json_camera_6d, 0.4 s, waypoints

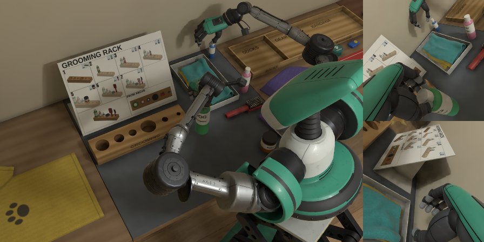R 103 -332 1714, -28 50 82, -93 7 -35, 40, tips 15 20 124, 21 74 125, 4 74 125, -13 74 122, -28 76 109. L 81 -66 1406, -2 64 77, 18 76 -62, 21, tips 15 -31 124, 21 -67 125, 3 -67 126, -13 -61 122, -28 -63 109. Base. Camera 1272, 3 -63 -77
{"right": {"position": [0.103, -0.332, 1.714], "rotation": [0.229, 0.865, -0.445, -0.934, 0.066, -0.352], "gripper": 0.040, "thumb": [0.015, 0.020, 0.124], "index": [0.021, 0.074, 0.125], "middle": [0.004, 0.074, 0.125], "ring": [-0.013, 0.074, 0.122], "little": [-0.028, 0.076, 0.109]}, "left": {"position": [0.081, -0.066, 1.406], "rotation": [0.983, -0.126, 0.132, 0.181, 0.760, -0.624], "gripper": 0.021, "thumb": [0.015, -0.031, 0.124], "index": [0.021, -0.067, 0.125], "middle": [0.003, -0.067, 0.126], "ring": [-0.013, -0.061, 0.122], "little": [-0.028, -0.063, 0.109]}, "base": [0.000, 0.000, 0.000]}

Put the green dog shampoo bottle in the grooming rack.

{"right": {"position": [0.103, -0.332, 1.714], "rotation": [0.229, 0.866, -0.445, -0.933, 0.066, -0.353], "gripper": 0.040, "thumb": [0.015, 0.020, 0.124], "index": [0.021, 0.074, 0.125], "middle": [0.004, 0.074, 0.125], "ring": [-0.013, 0.074, 0.122], "little": [-0.028, 0.077, 0.109]}, "left": {"position": [-0.068, -0.043, 1.372], "rotation": [0.823, -0.423, 0.380, 0.568, 0.645, -0.511], "gripper": 0.007, "thumb": [0.018, -0.056, 0.115], "index": [0.020, -0.052, 0.121], "middle": [0.004, -0.057, 0.122], "ring": [-0.013, -0.062, 0.122], "little": [-0.028, -0.063, 0.109]}, "base": [0.000, 0.000, 0.000]}
